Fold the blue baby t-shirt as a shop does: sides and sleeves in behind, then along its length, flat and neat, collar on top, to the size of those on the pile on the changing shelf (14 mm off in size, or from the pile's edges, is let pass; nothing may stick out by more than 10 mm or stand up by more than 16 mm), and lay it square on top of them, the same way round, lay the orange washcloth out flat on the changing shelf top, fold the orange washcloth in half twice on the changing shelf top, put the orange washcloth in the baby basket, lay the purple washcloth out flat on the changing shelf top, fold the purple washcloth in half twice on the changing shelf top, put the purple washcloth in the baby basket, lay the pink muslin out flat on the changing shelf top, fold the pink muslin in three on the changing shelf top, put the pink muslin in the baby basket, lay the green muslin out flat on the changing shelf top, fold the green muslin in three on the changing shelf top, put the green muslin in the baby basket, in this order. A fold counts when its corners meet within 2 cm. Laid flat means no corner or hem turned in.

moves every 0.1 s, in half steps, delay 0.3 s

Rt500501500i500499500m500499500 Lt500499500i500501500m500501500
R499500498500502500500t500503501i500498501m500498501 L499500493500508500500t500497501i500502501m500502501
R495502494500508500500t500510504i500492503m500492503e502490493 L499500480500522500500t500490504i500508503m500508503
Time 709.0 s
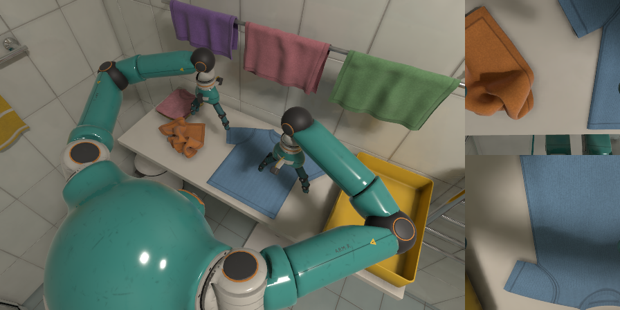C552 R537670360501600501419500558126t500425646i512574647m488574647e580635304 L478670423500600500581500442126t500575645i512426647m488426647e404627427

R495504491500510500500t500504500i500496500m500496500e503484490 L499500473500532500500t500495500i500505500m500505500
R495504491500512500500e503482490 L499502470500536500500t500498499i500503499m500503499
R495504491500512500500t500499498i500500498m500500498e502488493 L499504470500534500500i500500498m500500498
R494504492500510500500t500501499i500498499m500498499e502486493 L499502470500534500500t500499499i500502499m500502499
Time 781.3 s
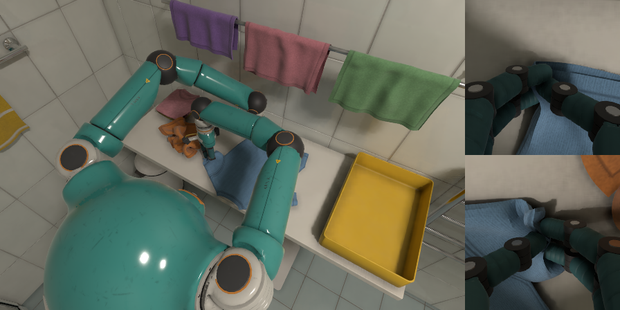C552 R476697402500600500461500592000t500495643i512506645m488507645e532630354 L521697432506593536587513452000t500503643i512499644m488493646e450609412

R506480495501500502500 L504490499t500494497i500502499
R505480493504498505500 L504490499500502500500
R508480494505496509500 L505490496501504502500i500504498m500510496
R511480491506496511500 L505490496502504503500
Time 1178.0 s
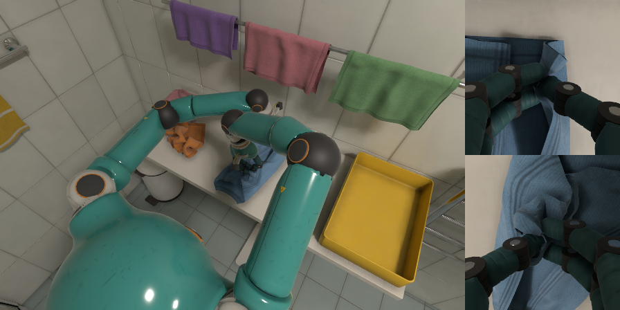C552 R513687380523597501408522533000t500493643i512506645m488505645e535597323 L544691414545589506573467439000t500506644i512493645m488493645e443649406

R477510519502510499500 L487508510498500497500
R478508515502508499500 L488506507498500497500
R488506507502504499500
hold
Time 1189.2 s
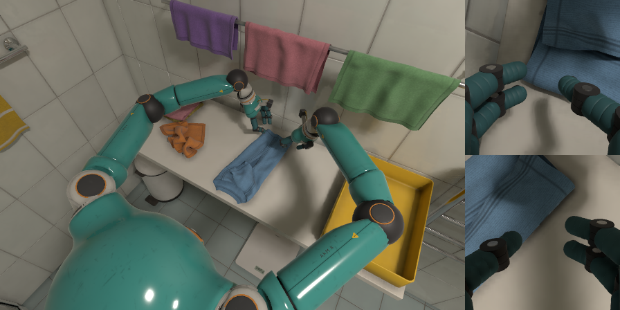C552 R552685405482591538594505533033t500475645i512526646m488525646e571633311 L530687429545589495458517411026t500522646i512479647m488479646e433647410

R494514528510472487500t500502500i500498500m500498500 L510508503502510499500
R498502507503492495500t500504499i500497500m500497500
Rt500499500i500499500m500499500 L500498500500500500500
R500500500i500499500 L500500500
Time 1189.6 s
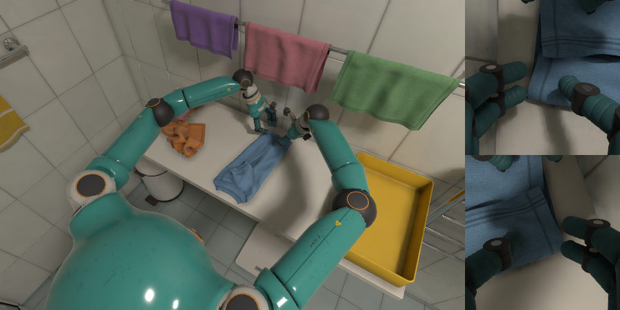C552 R550691418481589542570483569028t500478645i512523646m488522646e565639319 L534691429544589488444517419026t500522646i512479647m488479646e439649408

hold
hold
hold
hold
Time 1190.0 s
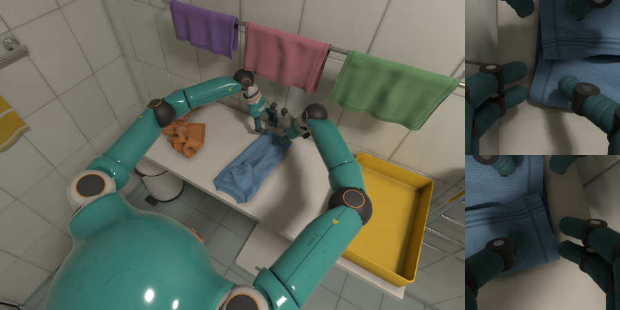C552 R550691418481589542569481570026t500478645i512521646m488521646e565639319 L534690429544589488444517419026t500522646i512479647m488479646e439649408

hold
R506508501494496505500 L504508505494504505500
R511516504487492510500 L506514508489506509500
R511522504486492511500 L508518507487508510500
R507518502487492510500 L505516503487508510500
R503514500492494506500 L503514500
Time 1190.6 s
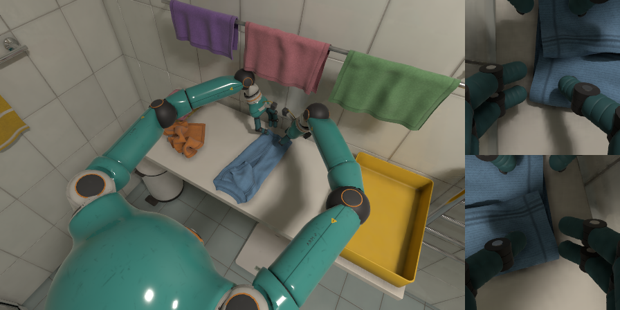C552 R551692418477590538568487572026t500478645i512521646m488521646e563641322 L535692430541590483441512420026t500522646i512479647m488479646e444649406

R500514500497498502500 L502512499
R500514500 L498514501
R500510500t500504499i500498499m500498499 L498512501
R502506499t500507498i500495499m500495499
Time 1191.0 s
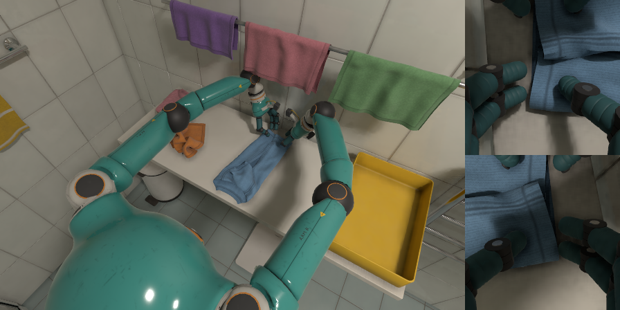C552 R551696418471590531565495576026t500478645i512521646m488521646e558644326 L535695430536590477438505422026t500522646i512479647m488479646e452648402

L500502500
Rt500502500i500498500m500498500
Rt500499501
Rt500499501 L500502500498500501500
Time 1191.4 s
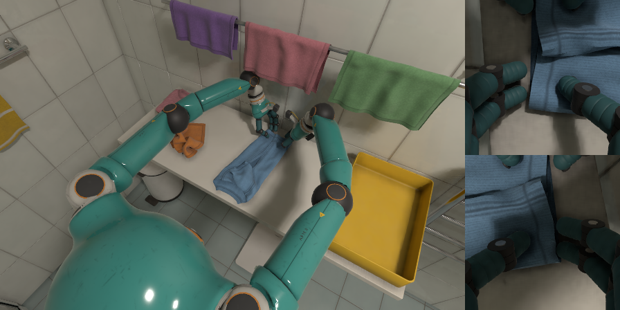C552 R551697418471590531565495576018t500483644i512518645m488518645e558645326 L535697430536590477438505422026t500522645i512479647m488479646e452649402

Lt500499500i500501500
R499502498 L499502498t500495498i500504499m500504499
Rt500503499i500498500m500498500 L498502497t500491497i500507498m500506498
R498502497t500506498i500495499m500494499 L498502497t500488496i500509497m500510497
Rt500510496i500492498m500491498 L498500497
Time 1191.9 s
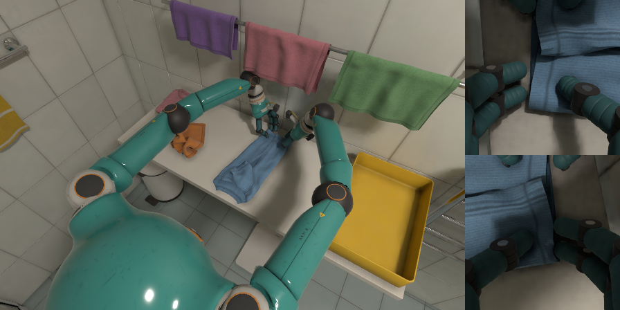C552 R551697418471590531565495575018t500483644i512518646m488517645e559645326 L535697430536590477438505422025t500522645i512480647m488479646e452649402

R498502497i500493498m500492498 L498500497t500498500i500502500m500503500
R496502498t500506498i500494498m500494498 L498500497t500502501i500499501m500499501
R496500498t500504499i500496499m500495499 Li500499501m500499501
R498500497 L498500497t500500501i500501501m500501501
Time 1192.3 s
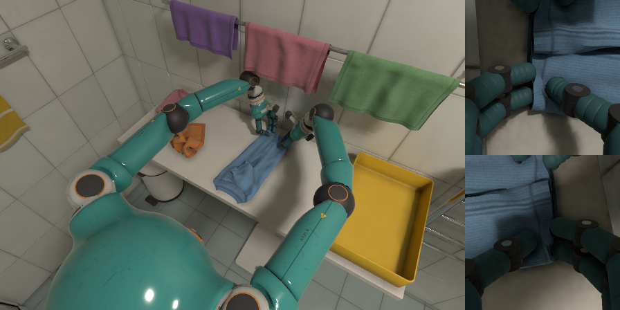C552 R551697418471590531565495575005t500490642i512512644m488512644e560645325 L534697430536590477438504422006t500510642i512488644m488487644e450650403

R498500497t500502500 L498500497
R498500497t500499501i500501501m500499500 L498500497
R498500497t500497502i500503502m500500501 L498502497t500499500i500502500m500502500
R498502497t500498502i500502502 L498502497t500499500
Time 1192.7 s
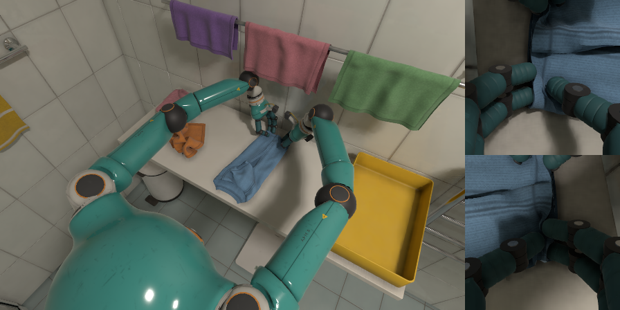C552 R550697417471590531565495575000t500493641i512508643m488510644e560644325 L534697429536590477438504422009t500512643i512487645m488486645e449650403

R498502497 L498502497t500498500m500503500
R498502497t500502500i500499500m500497500 L498502497
Rt500504499i500497499m500495499 Lt500497499i500502499m500503499
Rt500505498i500495498m500494498 Lt500496499i500504499m500504499
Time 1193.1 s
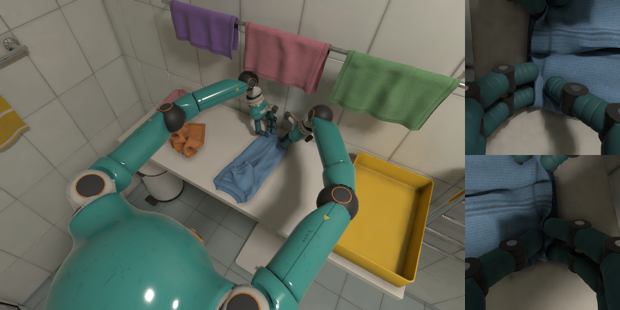C552 R550697416471590532565495575003t500491643i512510645m488511645e561644324 L533697428536590477438505422006t500511643i512489645m488488645e448650404

Rt500506498i500495499m500493498 Lt500495498i500505498m500505498
Rt500507497i500495498m500492497 Lt500495498i500505498m500506498
Rt500507497i500496499 Lt500495498i500504499m500506498
Ri500496498m500492497 Lt500495498i500503499
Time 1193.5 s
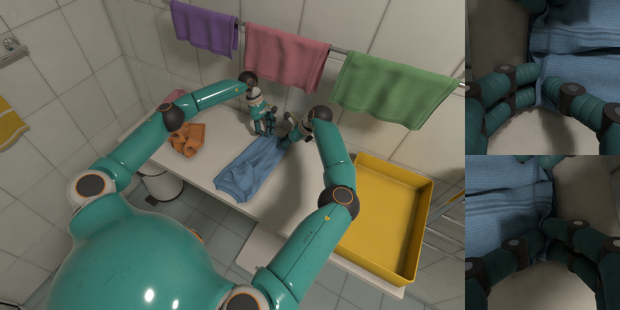C552 R550697416471590532566495575000t500493643i512508644m488510645e561644323 L533697428536590477438505422001t500508643i512491645m488489645e447650404

hold
Lt500495498i500503499m500506498
Ri500496499
R499498498503502498500 L500496500505498496500
R496490495509506493500 L498488497511494491500t500495498m500507498
R492482493514508489500t500507497 L495482494514492489500t500496499i500501501m500505499
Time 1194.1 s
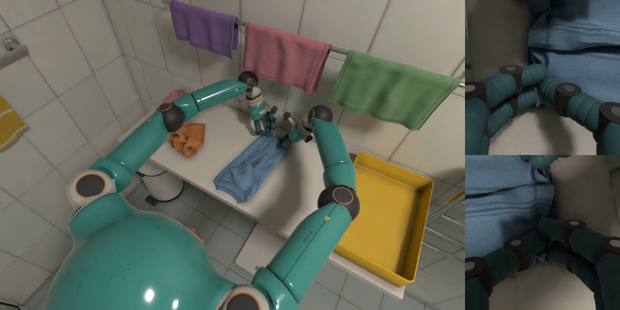C552 R550697416471590532565495575000t500494643i512505644m488509645e561644323 L533697428536590477438504422000t500505642i512496643m488491645e447650404

R491478492514508489500t500503499i500499500m500495499 L493480491514492489500t500500501i500498502m500503500
R493478491513508490500t500500501i500502501m500497499 L493480491513492490500m500502500
R493478491511508491500 L493480491510492490500m500503499
R493478491509506493500t500501500m500496499e512472480 L493480491508494491500
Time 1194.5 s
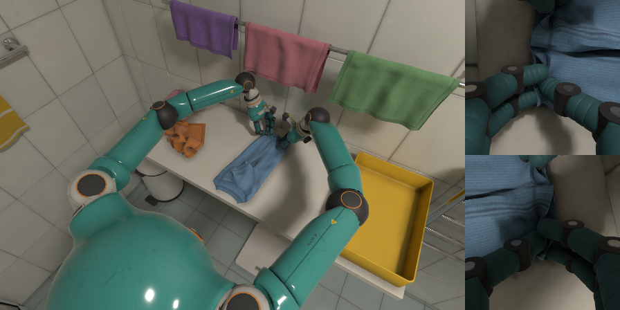C552 R549695415477590538568487573000t500495643i512504644m488509645e566642319 L533695427541590484441513420000t500505642i512496644m488492645e440651408

R491480489508504494500 L491478489508496494500
R491476489508504494500t500502499 L491476489508496494500t500498500i500501500
R490478487508504494500 L490480487508496494500
R493482491506504495500 L493482491505496493500m500504499
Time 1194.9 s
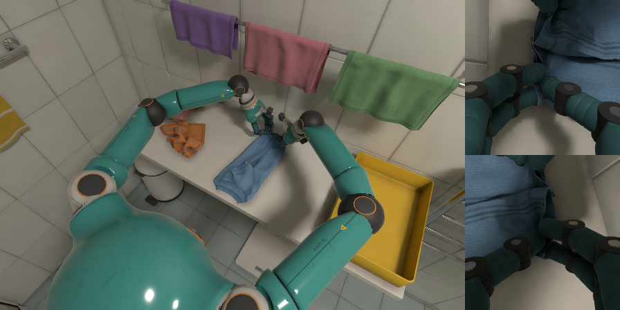C552 R548691414486587546570476567000t500494644i512505645m488508646e570637314 L531690426548587494447524418000t500506643i512495645m488492646e431650411

L496492495503498498500
Lt500498499
Li500501500
R500500500
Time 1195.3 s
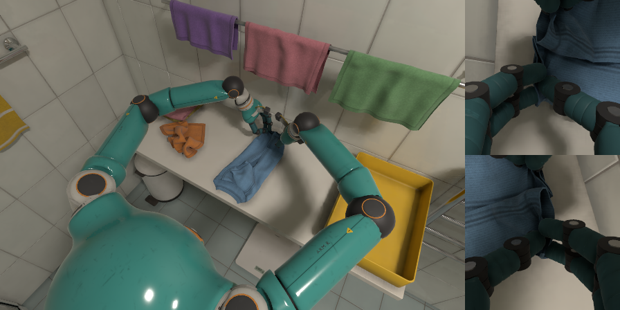C552 R546686411491585552571469563000t500494644i512505645m488508646e572633310 L529686423552585500451530418000t500506644i512495645m488492646e425648412

R494492492502500499500 L495492494502500499500
R486482483503502498500 L488482484503498498500
R483474478505504496500 L483474478505498496500
R478476476 L480474475505498496500
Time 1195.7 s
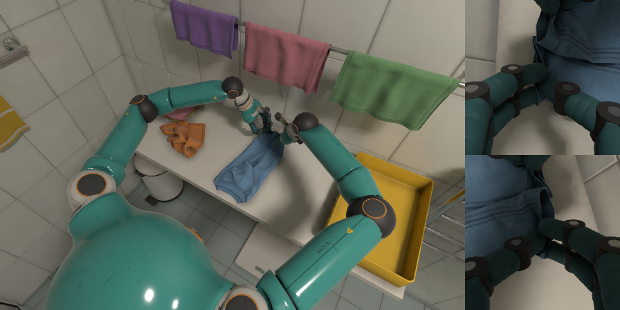C552 R546686411491585552571469563000t500494644i512505645m488508646e572632310 L529686423552585501451531418000t500506644i512495645m488492646e425648412

R479478473503502498500 L479478473503498498500
R479480473505502496500 L479480473502498496500
R478482472 L479482473502498496500
R475484472 L478484472
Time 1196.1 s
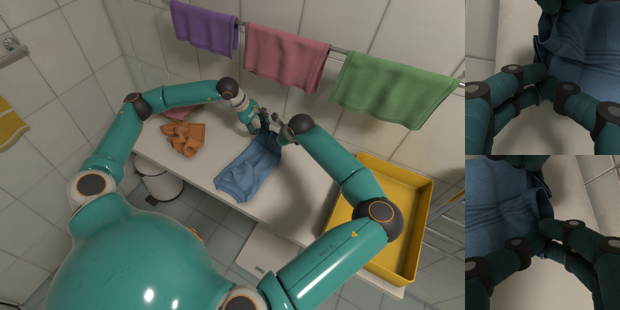C552 R542681407494584554571465561000t500494644i512505645m488508646e573628306 L525680419555584505453535419000t500506644i512495645m488492646e419645413

R476484470 L476486470
R476486470 L475486469
R475488469e502482486 L475488469
R476492470e502482486 L475492472
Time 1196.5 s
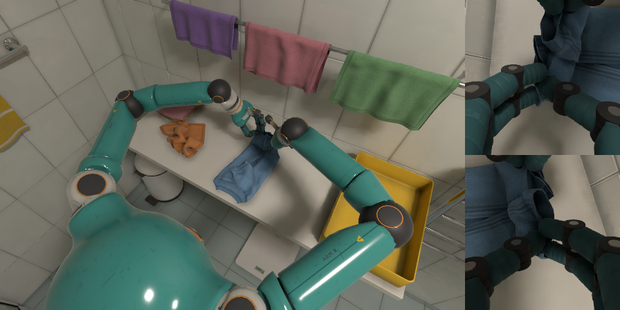C552 R537677401496583556571463559000t500494644i512505645m488508646e574625303 L521677413556582506455537419000t500506644i512495645m488492646e415644413

R478498472 L478496472
R479498473498500501500 L479498473498500501500
R479502473 L479502473497502502500
R480504475498498501500 L480504475
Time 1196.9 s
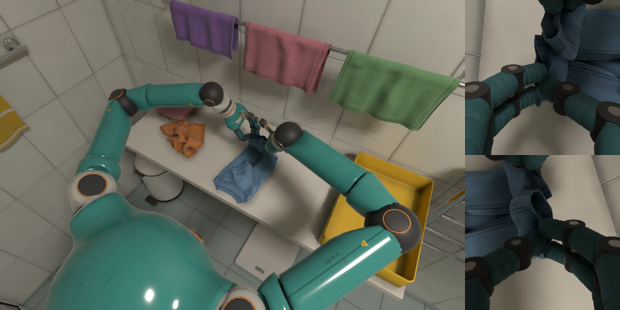C552 R532675395496583556571463559000t500494644i512505645m488508646e575622300 L516675407556583506455537419000t500506644i512495645m488492646e410642413

R478504476497498502500 L480504475
R480506475 L481506477498500501500
R481506477 L481506477497502502500
R481506477498498501500 L481508477
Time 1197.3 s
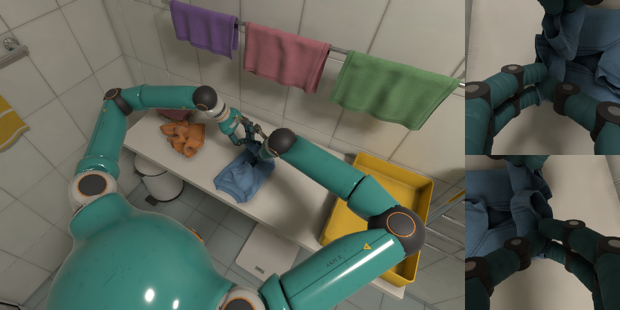C552 R527675389495583556571464560000t500494644i512505645m488508646e576621298 L511675401556583505454536418000t500506644i512495645m488492646e406642413

R481508477497498502500 L481508477497502502500e488490497
R481508477497498502500 L481508477e488492497
R481510477497498502500 L481508477497502502500
R483514478494498502500 L483512478495502504500
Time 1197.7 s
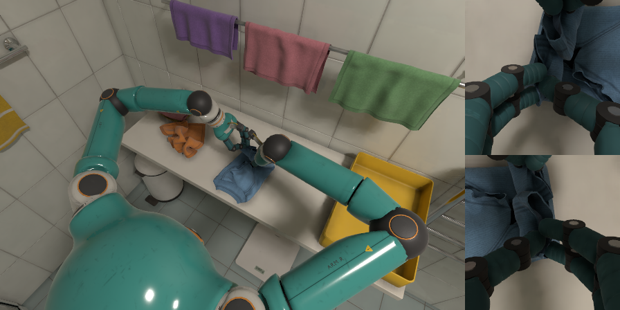C552 R523677384493584555571466561000t500494644i512505645m488508646e576621297 L506676396555584504453534418000t500506644i512495645m488492646e403641413

R483512478495498504500 L483512478495502504500
R483514478497498502500 L483514478497502502500
R483514478497498502500 L481514479497502502500
R480514478497498502500 L481514479497502502500
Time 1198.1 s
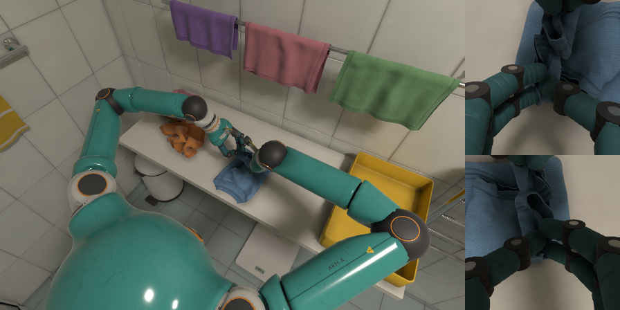C552 R519679379491585552571469563000t500494644i512505645m488508646e576621296 L502678391553585501452531418000t500506644i512495645m488492646e400641412

R481514479495498504500 L483516478497502502500
R483516478495498504500 L483518478495502504500
R484518480495496504500 L484518480497504505500
R483518478495496504500e498500501 L484518480495504504500
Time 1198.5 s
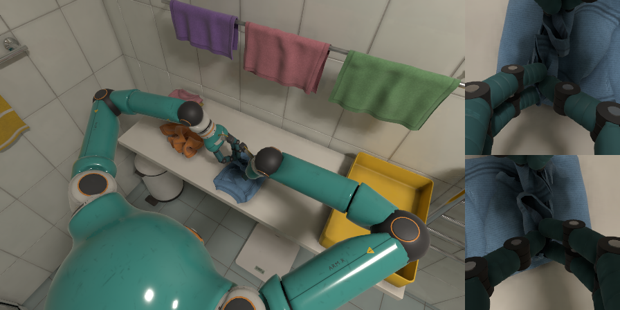C552 R514682374489586550571472564000t500494644i512505645m488508646e577622297 L498681386551586498450528418000t500506644i512495645m488492646e398642412

R483518478495498504500 L483518478495502504500
R484518480495498504500 L481518479495502504500
R488516484 L488514484495502504500
hold
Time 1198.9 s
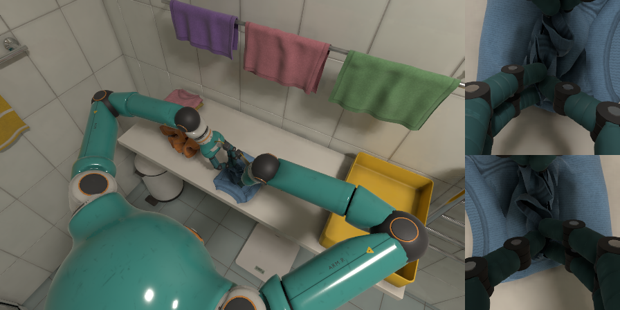C552 R511686369485587547570476567000t500494644i512505645m488508646e577623297 L495685381549587494447524419000t500506644i512495645m488492646e396643412

L499502498
hold
hold
R500500500496498501500 L501500502500502503500
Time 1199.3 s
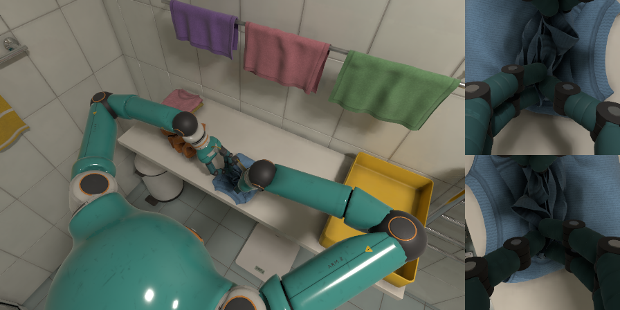C552 R508688367484588545570478568000t500494644i512505645m488508646e577624297 L492688379547588492446521419000t500506644i512495645m488492646e396644412

R500502500491496502500t500500499i500501501m500498499 L501502502498504507500t500499500i500499500m500503499
R501504502491496502500t500495501i500506501m500503500 L502504499497504510500t500505501i500494501m500497500
R501504502491496502500t500493502i500507502m500505501 L502504499497504510500t500507501i500493501m500496500
R500504500491496502500t500488502i500511502m500510501 L500504500496502508500t500513501i500488501m500490500
R497504500491496502500t500494501i500506501m500505500 L500504500495502509500t500505501i500495501m500496501
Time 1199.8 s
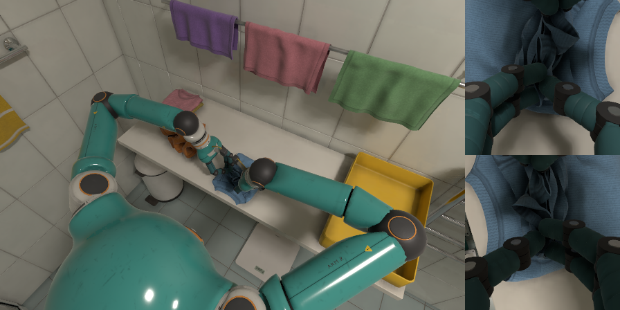C552 R508688367483589542569480570000t500493644i512506645m488508646e577624297 L492688379545589491445520419000t500506644i512495645m488492646e397644412

R496504498490496503500t500493500i500507500m500506500 L499504498495504509500t500507500i500492500m500493500
R496504495491498505500t500497500i500504500m500503500 L495506494495504507500t500504500i500495500m500496500
R493506491492498503500t500496500i500505500m500504500 L493506491495504507500t500505500i500495500m500495500
R490506487492496503500t500497500i500504500m500504500 L490506487495504507500t500504500i500496500
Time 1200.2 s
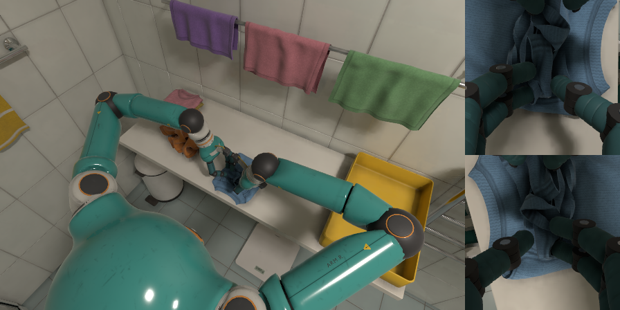C552 R508689367480591536567486573015t500483646i512515647m488516647e576624299 L492689379538591487442513420014t500516645i512486646m488485646e400644413

R489506486492496503500t500497500 L489506486495502507500t500503500i500497500m500497500e503498500
R489506486492496503500i500502500 L488506484495502507500e500494500
R486506483494496505500 L486504483495504507500
R485504481494498505500 L485504481494504505500i500499500
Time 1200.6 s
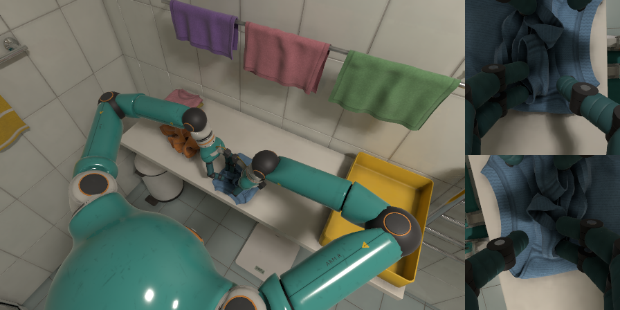C552 R506691364476593529566494575025t500478646i512520647m488521647e576626300 L490690376533593482438507422025t500522645i512480646m488480647e401645413

R484504480492498503500 L484506480494502505500
R483502478494498502500 L483502478497502505500
R483502478494498502500 L483502478497502505500
R484502480495498504500 L484502480495502504500
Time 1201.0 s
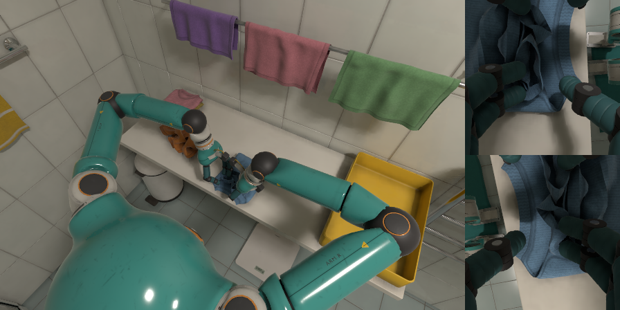C552 R503692360473593524564499577028t500477646i512522647m488522647e576626300 L487692372528593478436501423028t500523645i512478646m488478647e401644413

R488502484494496505500e498498504 L488502484494502505500
R493500491 L493500491495502507500
R496494498497498502500 L498494497
R499488498 L500486500498502501500
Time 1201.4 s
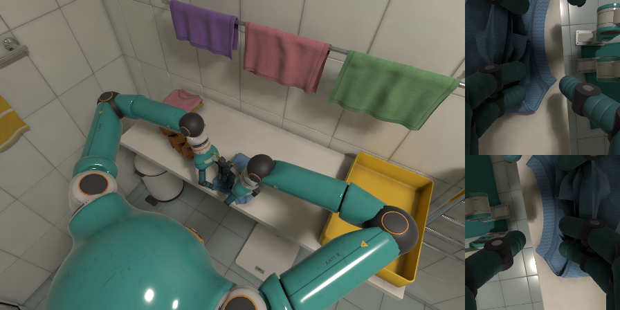C552 R500692356470593519563504578028t500477646i512522647m488522647e576626301 L483692368524594475435496424028t500523645i512478647m488478647e400644413

R501474502498500501500 L502474503
R505464506497500500500 L504464505498500501500
R507454509 L506456508
R507456509498498501500 L509456511
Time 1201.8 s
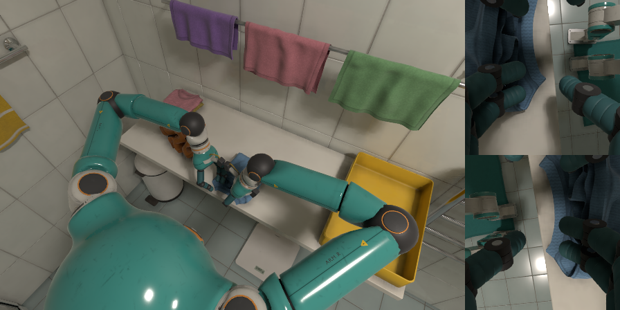C552 R499690355469593517562507579028t500477646i512522647m488522647e576625300 L483690367522594472435493425028t500523645i512478647m488478647e401643413

R505470506 L506470508
hold
hold
hold
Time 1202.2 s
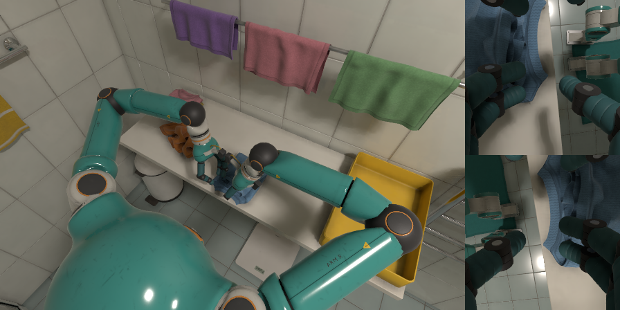C552 R500681357468593515561508579028t500477646i512522647m488522647e575622300 L484681369521594472435492425028t500523645i512478647m488478647e403640413

R524496517497498502500 L515498519495502504500
R545494531492494506500 L533494538492502506500
R554496539491492507500e503514500 L540494547491502507500
R550498540491492507500t500501500i500499500m500499500 L537498547492500506500t500499500e532504502
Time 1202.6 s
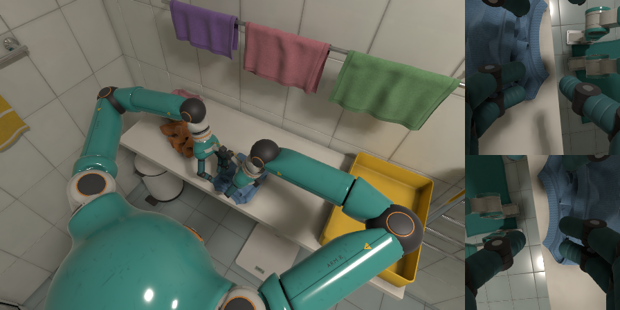C552 R502681358467593514561509579028t500477646i512522647m488522647e576623299 L485680370520593471434491425028t500523645i512478647m488478647e404640413

R546496542491494507500 L535500547492500506500i500501500m500501500e531500501
R541498544491494507500 L535496547492500506500
R539510546489492506500 L535508547491502507500
R537512550492492506500 L536512548491502507500
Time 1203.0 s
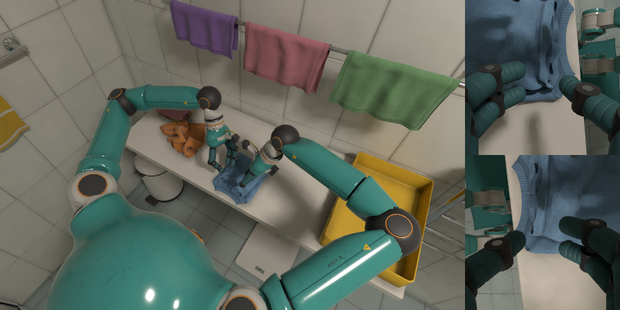C552 R512680365462592506556518581027t500477646i512521647m488521647e576625300 L493679379516592465434483426028t500523645i512478647m488478647e410642413

R534520549491494507500 L536520548491504507500
R534528549491496507500 L536528548491504507500
R537536550491494507500 L534536549491502507500
R535536547492494506500 L532536546491502507500
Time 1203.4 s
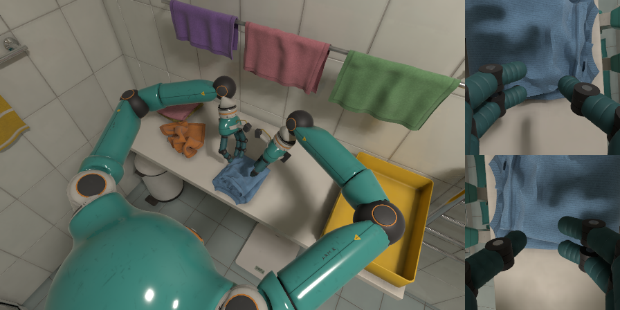C552 R521682376456589496549528582026t500478646i512521647m488521647e572632309 L501681390509590457434473430026t500522645i512479646m488479647e422644412

R520524528 L520522528
R506508511 L507508509500500503500
hold
R500500500500500500500
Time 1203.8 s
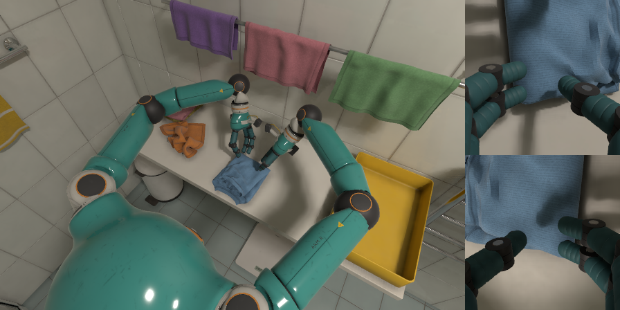C552 R527688384451587489545535582026t500478646i512521647m488521647e568638316 L507688399504587451435465433026t500522645i512479646m488479647e431647411

hold
R500500500
R500502500 L500502500
R504514505 L501514504
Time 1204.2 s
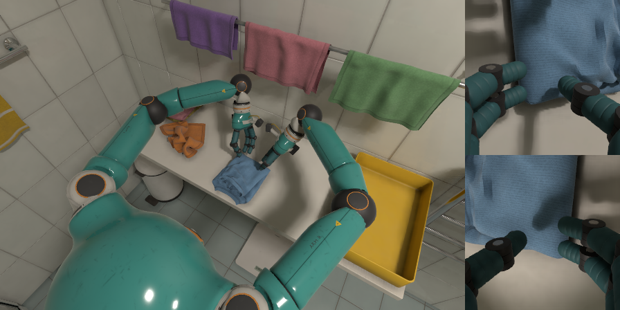C552 R527689385452587489545535582026t500478646i512521647m488521647e567638318 L507688399503587451435465433026t500522645i512479646m488479647e433647410

R507526509 L503526508
R506526508 L502526506
R501520504 L501518502
R497514500 L499514498
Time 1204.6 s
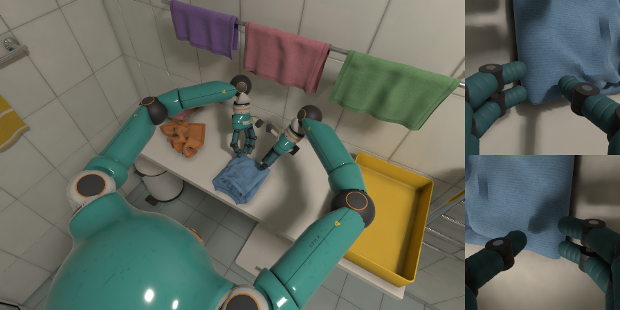C552 R528691386452587489545535582026t500478646i512521647m488521647e566640318 L508691400503587451435465433026t500522645i512479646m488479647e433649410

R499510498 L499512498
R500506497 L499508498
R499506498 L499504498
R499502498 L499502498
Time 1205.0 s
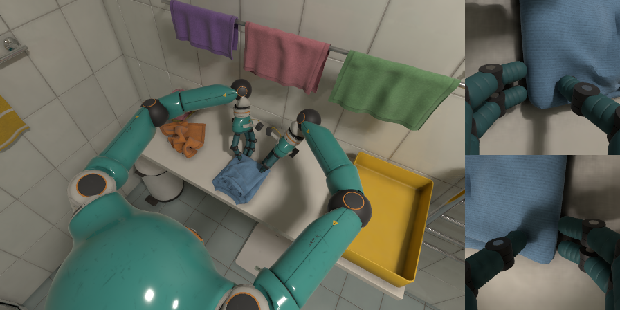C552 R528695386452587489545535582026t500478646i512521647m488521647e566642319 L508694400503587451435465433026t500522645i512479646m488479647e433650410

R499500498
hold
hold
hold
